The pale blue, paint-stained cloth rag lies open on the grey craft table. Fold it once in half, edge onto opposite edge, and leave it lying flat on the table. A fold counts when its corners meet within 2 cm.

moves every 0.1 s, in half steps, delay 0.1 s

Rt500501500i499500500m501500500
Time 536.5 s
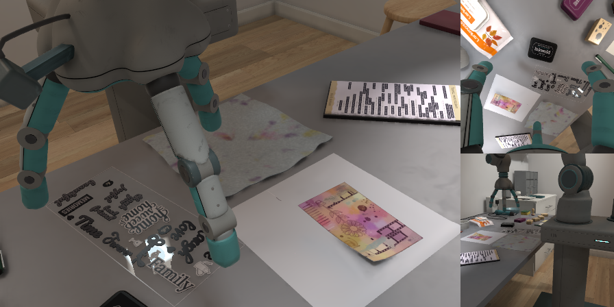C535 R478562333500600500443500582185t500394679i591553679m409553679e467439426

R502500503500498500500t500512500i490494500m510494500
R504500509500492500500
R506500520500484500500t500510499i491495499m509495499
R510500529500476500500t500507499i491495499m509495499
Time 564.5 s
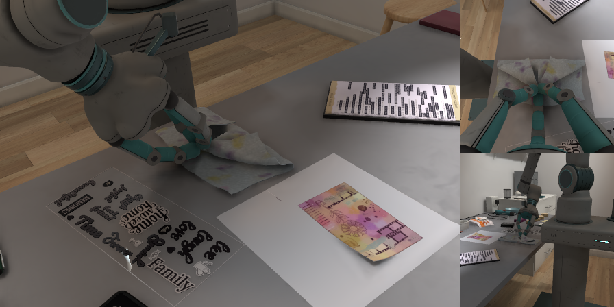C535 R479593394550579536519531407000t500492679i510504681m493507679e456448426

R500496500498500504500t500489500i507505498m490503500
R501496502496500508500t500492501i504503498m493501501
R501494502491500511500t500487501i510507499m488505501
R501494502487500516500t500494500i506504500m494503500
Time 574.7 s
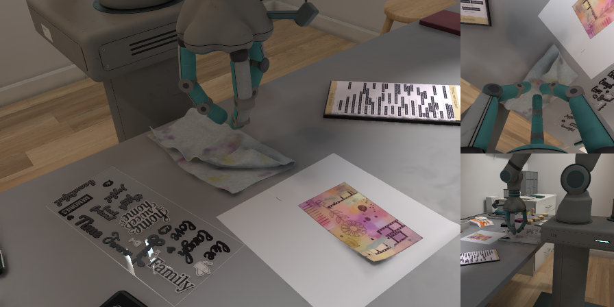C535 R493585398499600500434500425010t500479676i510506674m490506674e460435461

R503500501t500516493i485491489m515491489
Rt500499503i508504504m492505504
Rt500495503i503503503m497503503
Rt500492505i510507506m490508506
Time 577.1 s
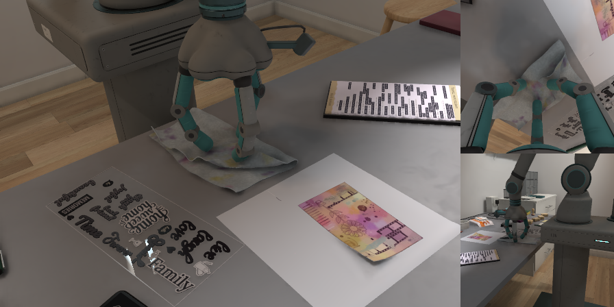C535 R491595396495600493443491418051t500463678i530517679m470517679e464437456

R494504495502502499500t500489502i504503500m496503500
R495504496m497502500
R495504496500500500500t500489502i505503500m496503500
R495504496
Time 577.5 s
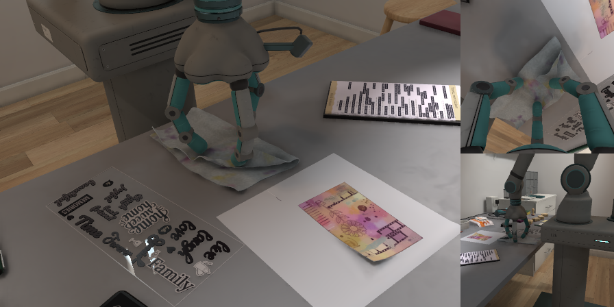C535 R490595395496600494443493418060t500457678i533519679m467519679e465437455

R495504496t500490501i505503500m495503500
R495504496500500500500
R495504496t500490501i504503500m495503500
R493504497i503502500
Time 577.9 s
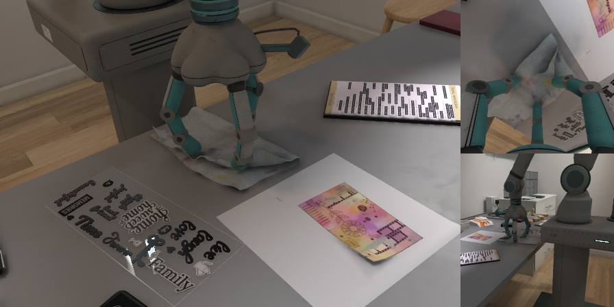C535 R489595394497600495443494418074t500449679i539523679m461523679e465437454

R493504497501500502500t500491501i504502500m495502500
R495504496t500494501
R495504496t500493501i505503500m496502500
R495504496m497502500
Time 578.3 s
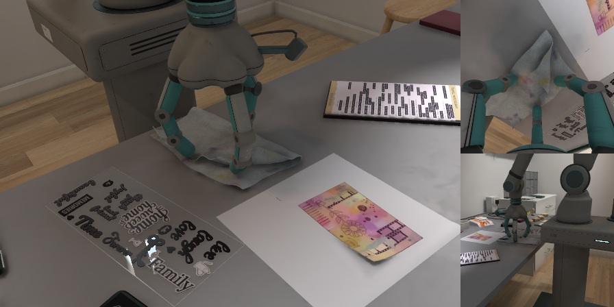C535 R488595393497600496443495418085t500444679i543525679m456525679e465437453

R494504495t500493500i505503500m496503500
R494504495t500495500
R495504496500500500500t500494500i505502500m495503500
R495504496i503502500
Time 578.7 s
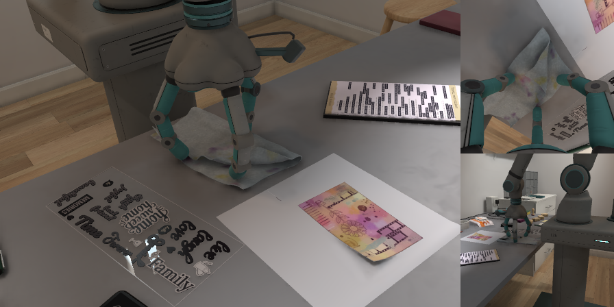C535 R488595391497600496443496418095t500439679i548528679m452528679e466438452

R495502496t500494500i505503500m495503500
R495502496t500496500
R495502496t500495500i505503500m495503500
R495502496
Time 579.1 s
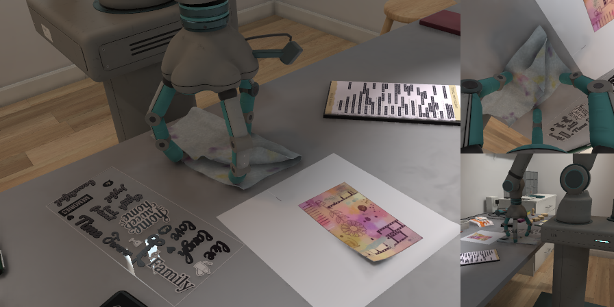C535 R487595390498600496443496418106t500434679i553531679m447531679e466438452

R494502495t500495500i504503500m495502500
R494502495i503502500
R495502496500500500500t500495500i505502500m496502500
R495502496m497502500
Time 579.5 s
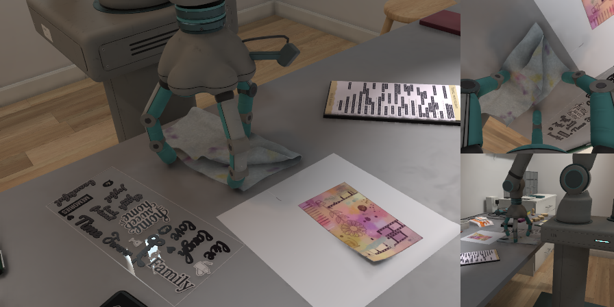C535 R486595389498600497443496418117t500428678i557533679m443533679e466438451

R497502495t500495501i505503500m495503500
R497500495t500497501i503502500
R495500496t500496500i504503500m495503500
R495502496t500497500i503502500
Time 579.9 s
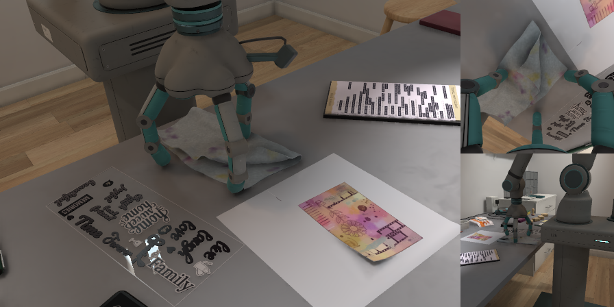C535 R485595388498600497443496418127t500423679i562536679m438536679e466438450

R495502496t500495500i505503500m496503500
R495502493t500497500m497502500
R495502493t500495500i505503500m495503500
R495500496t500497500
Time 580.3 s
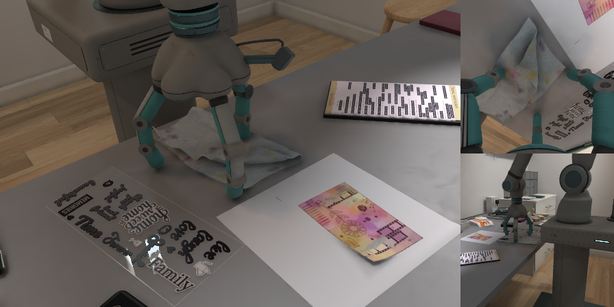C535 R484595387498600497443497418138t500418679i567539679m433539679e466438449

R495500496
Rt500501500
R499500498500500500500
Rt500503501
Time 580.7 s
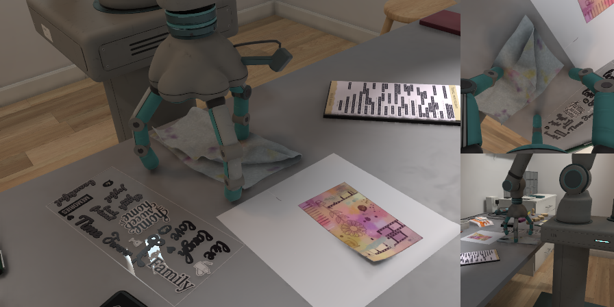C535 R484595387498600497443497418142t500417679i569540679m431540679e466438449

Rt500503501
R503498501497500502500t500507500i496498500m504498500
R506484505492500510500
R511468512485500517500m504497500
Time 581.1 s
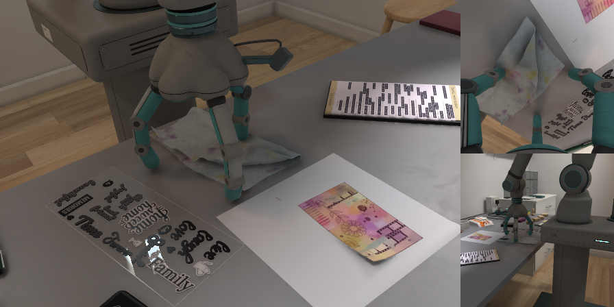C535 R484595387497600496443495418137t500421679i567539679m432539679e466438449

R519458506479500522500t500502500i498498500
R528454498476500521500
R536460489474500523500t500498500i500499500m501500500
R542470483476500521500t500504500i493496500m508496500
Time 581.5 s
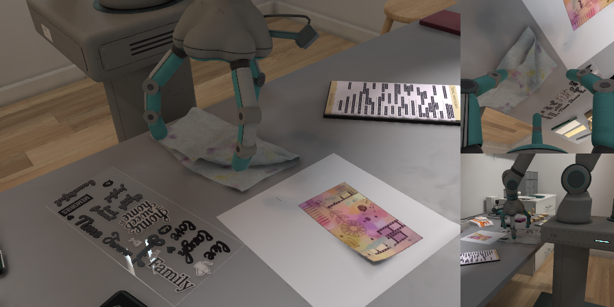C535 R489584386478595478446469421131t500424679i565537679m435537679e461437460

R542482480479500519500t500502500i499500500m501500500
R538496481483500517500t500506500i493497500m506496500
R527508486488500511500t500499500i503502500m497502500
R518516490492500506500t500499500
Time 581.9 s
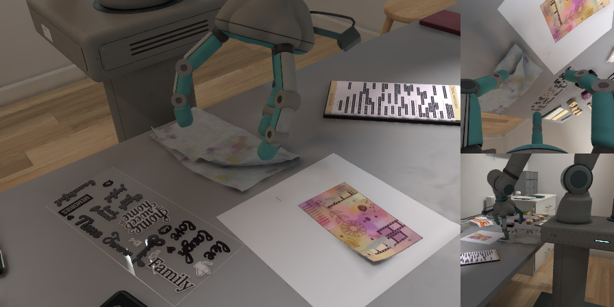C535 R497582382466588465451452427121t500428679i560535679m440535679e469440457

R507518493
R498516494m498501500
R492512496
R491506494500500500500
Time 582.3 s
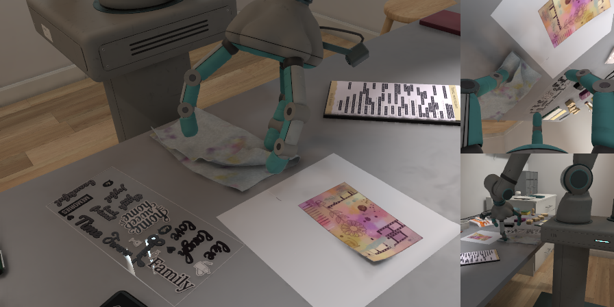C535 R497586381465587464452451428128t500426679i564537679m436537679e472442454

R487502492
R484500491
R484498491
R484498491
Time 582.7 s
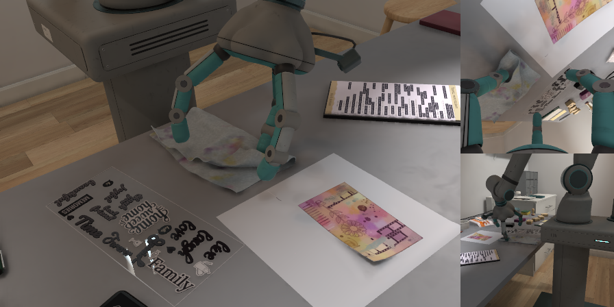C535 R494586379465587464452451428128t500426679i564537679m436537679e471442454

R484498491
R485496493
R487494495
R491492494
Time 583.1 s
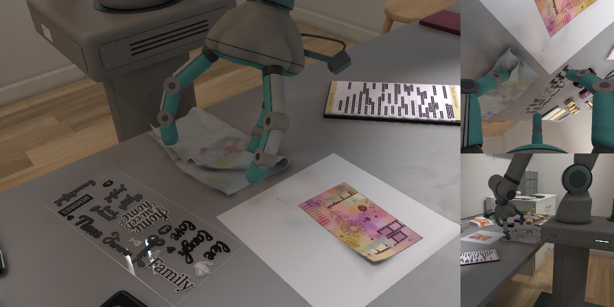C535 R491586377465587464452451428128t500426679i564537679m436537679e469441454

R495494496
hold
hold
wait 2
R497498499495500503500
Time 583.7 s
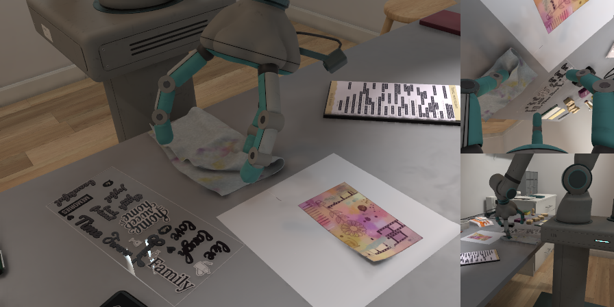C535 R490585377465587464452451428128t500426679i564537679m436537679e468441455

R494494499491500508500
R493492497490500510500
R492490496491500508500
R491488497493500507500
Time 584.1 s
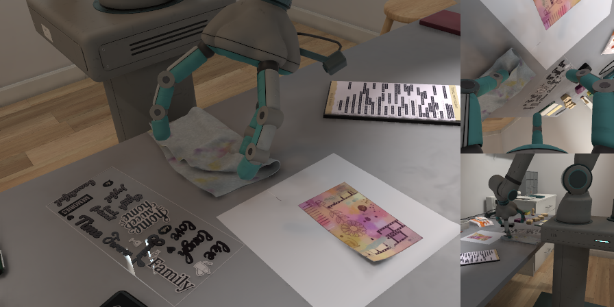C535 R489583376461582459455444431128t500426679i564537679m436537679e469442455

R491488497493500507500
R489490495
R490492492
R494494495
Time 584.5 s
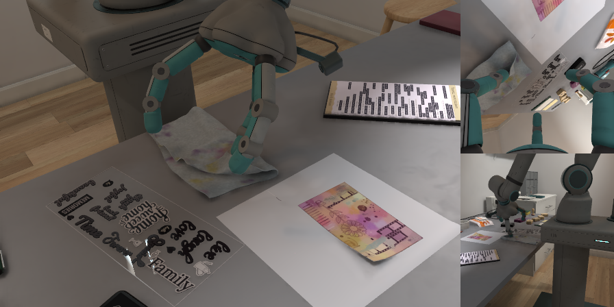C535 R486581375457579456457439433128t500426679i564537679m436537679e468442456

hold
R500500500
hold
hold
R496506498
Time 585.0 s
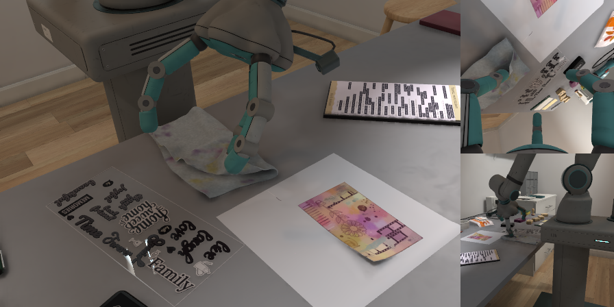C535 R486580374457579456457439433128t500426679i564537679m436537679e468442456

R491510497
R489512498
R488510501
R487506502
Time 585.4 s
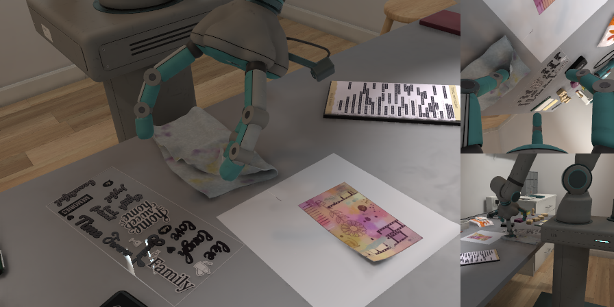C535 R484583374457579456457439433128t500426679i564537679m436537679e468443455

R487500499
R487494499
R490490500
R491488497
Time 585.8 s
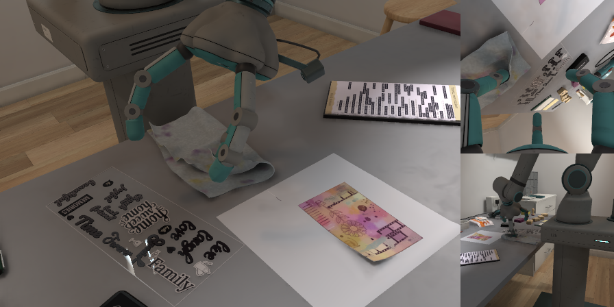C535 R481582374458579456457439433128t500426679i564537679m436537679e466442456

R491486494
R492488488
R493492486
R496496491
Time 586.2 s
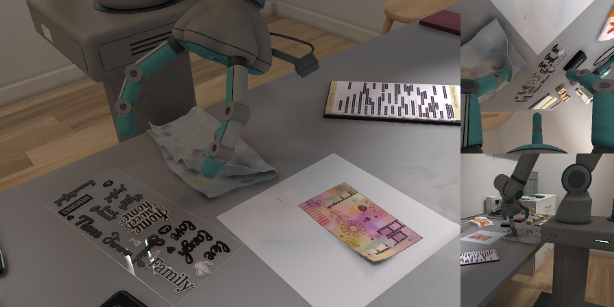C535 R479580372458579456457439433128t500426679i564537679m436537679e464441457

hold
hold
hold
hold
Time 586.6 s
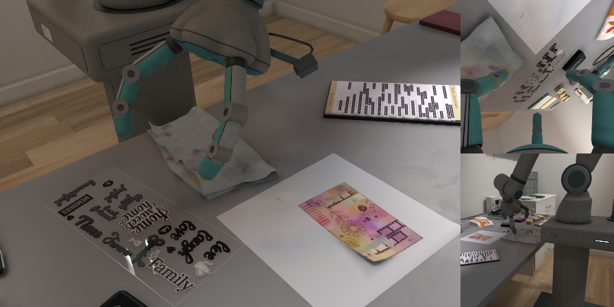C535 R479579371457579456457439433128t500426679i564537679m436537679e464441457

hold
R498500501t500499500i501501500m499501500
R497494502505498497500t500487500i511506500m489506500
R493486505510496490500
R488476508516494484500
R484472511521490481500
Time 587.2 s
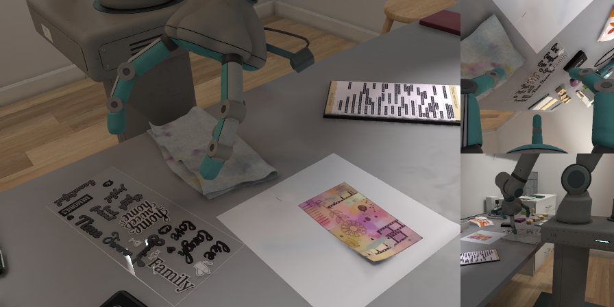C535 R478578372463583459456445429150t500415679i573542679m427542679e459438461

R483470514525490480500m499501500
R481472515525490480500
R481474518524490479500
R479478519526490477500
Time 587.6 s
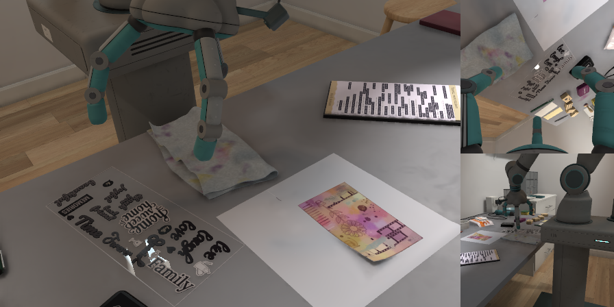C535 R474572376480594473455466417153t500413679i575543679m425543679e453434469

R479482522527490479500
R479484522526490482500
R478486525526490482500
R478490525525490480500
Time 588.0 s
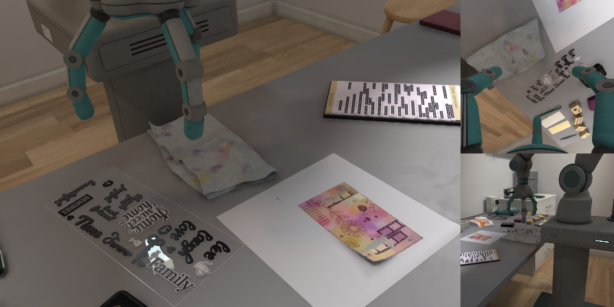C535 R471568381496599488458487410153t500413679i575543679m425543679e453432471

R482492522524490481500
R483492521523492484500
R487494516516494489500
R492498510510496493500
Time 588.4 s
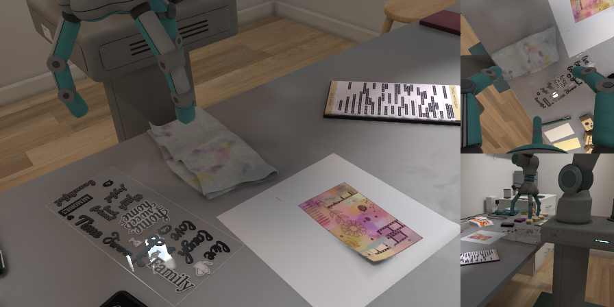C535 R467566387512599506465510407153t500413679i575543679m425543679e455431467

R496498505507498495500
hold
hold
hold
